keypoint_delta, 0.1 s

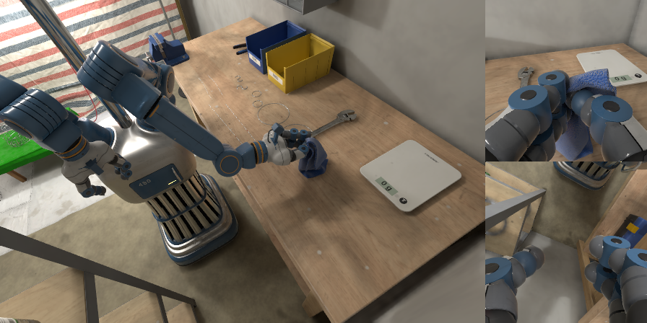R -404 446 312, 1 100 0, 63 0 77, 40, tips 0 -32 116, 16 31 118, -15 30 117. L 95 497 420, 93 18 31, 32 0 -95, 0, tips 0 10 117, 18 -6 119, -19 -5 118. Camera 642, -12 80 59, 99 14 0

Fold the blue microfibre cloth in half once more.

R500500500502500504497500497t500500500i500500500m500500500 L485513495499505500499505500t500484489i497513492m504513492
